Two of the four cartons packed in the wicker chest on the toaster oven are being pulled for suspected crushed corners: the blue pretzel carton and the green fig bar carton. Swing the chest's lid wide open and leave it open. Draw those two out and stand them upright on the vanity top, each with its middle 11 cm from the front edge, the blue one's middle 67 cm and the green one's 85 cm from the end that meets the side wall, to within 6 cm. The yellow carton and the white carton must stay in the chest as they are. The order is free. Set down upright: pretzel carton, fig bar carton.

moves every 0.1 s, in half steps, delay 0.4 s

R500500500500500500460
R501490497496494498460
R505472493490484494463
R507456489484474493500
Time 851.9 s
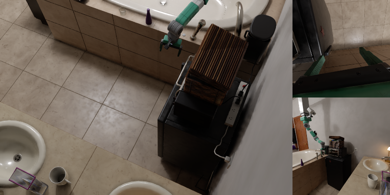C564 R525930546488599494405490531110e585848614

R510448485479470491500
R510444485478468490500
R510442485478466490500
R512440484478466490500
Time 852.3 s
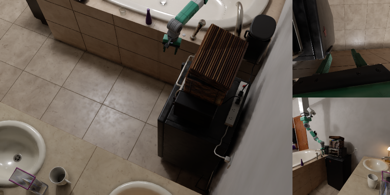C564 R526925545492599486403495522059e586850617

R513438486478466490500
R514436485480466489500
R514434485480466489500
R514432485478466490500
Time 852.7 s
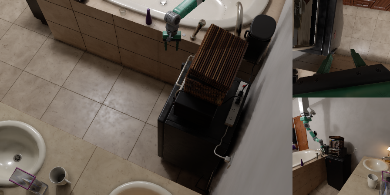C564 R528913542503596471400503499059e585852621

R515430489478468490500
R516428488479468487500
R518424487479466487500
R519418489477466488500
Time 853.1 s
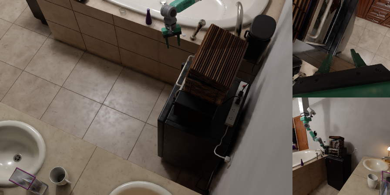C564 R530900539518590459404507474059e584852621

R521412492479466487500
R523410491481470488500
R523408489482472489500
R525410488482474489500e467492487
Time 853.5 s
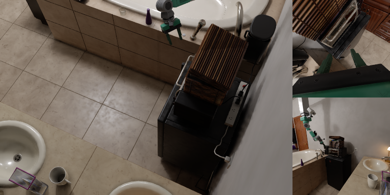C564 R534884536534581452413508452059e582850617

R531410473483472487500e434504506
R537420460484470484500e421500504
R544434437481466483500e439478475
R544450421481466483500e463458448
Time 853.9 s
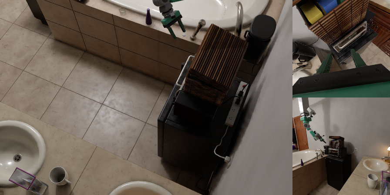C564 R539865534550571450425506434059e578846611

R542466409482470485500
R537480409485474486500
R528492426490480490500
R518498448492486493500
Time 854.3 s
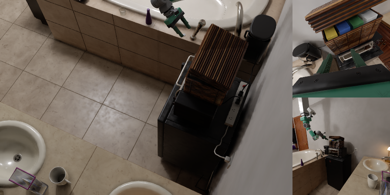C564 R547851523567559456443504418059e566843607

R509502472
R504502486
R501502495
hold
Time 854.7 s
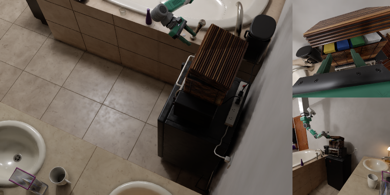C564 R553849508578550463457500410059e562832596

hold
hold
R515508494
R530514487
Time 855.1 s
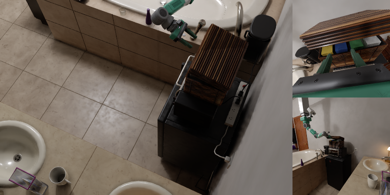C564 R554849506578550463457500410059e561831595

R546522483
R550520483
R548498484
R538468482
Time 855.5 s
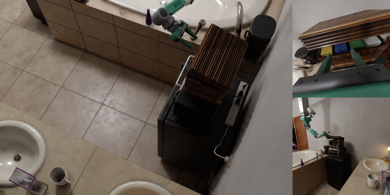C564 R557850505578550463457500410059e563832595

R532442484501500502500
R533428485502500503500
R538422482502500503500
R545418478503498505500
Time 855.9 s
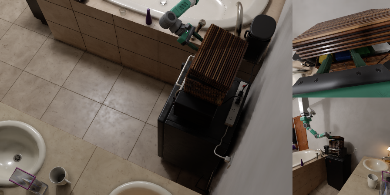C564 R565850501578550463457500410059e567832595

R552420474503498505500
R557424471501500506500
R564432470501500506500
R569440467501500506500
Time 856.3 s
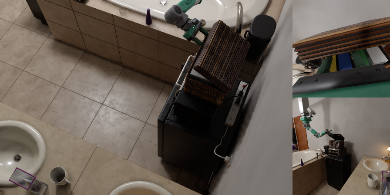C564 R573835498576553464457501410059e571828590

R575448466503498505500
R577456465503500505500
R578466464501500506500
R575474466501500506500
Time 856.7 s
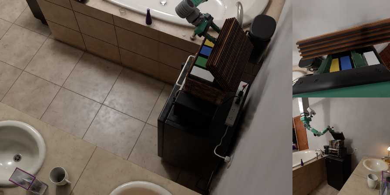C564 R585821492574558465457500410059e577820585

R565484469
R557490474502500503500
R551496477
R549498476500500504500
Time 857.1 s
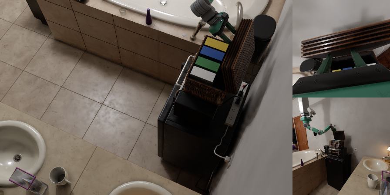C564 R601814485571561466457500410059e582812580

R542500480
R535500484
R520500491
hold
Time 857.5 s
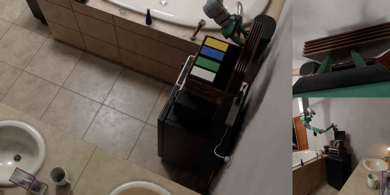C564 R611813479570564467457500410059e586806578

hold
R500500500500500500500
hold
R492504502
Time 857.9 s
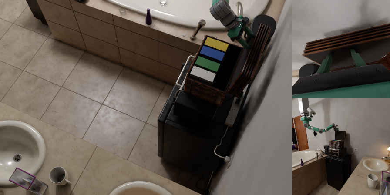C564 R616813477569564467457500410059e587804577

R480508509
R458518520
R438528529499500498500
R422538536498500497500
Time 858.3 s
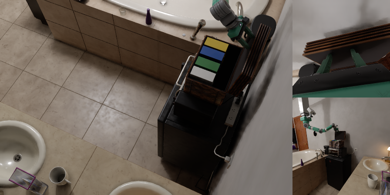C564 R616813477569564467457500410059e587804577

R416548539499500494500
R416558539
R423564538500500496500
R423570535498500497500
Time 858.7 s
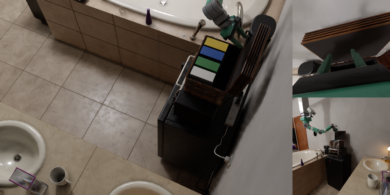C564 R605818483570563466457500410059e584812581

R430574534497498495500
R435576531
R441574530498500497500
R452560521
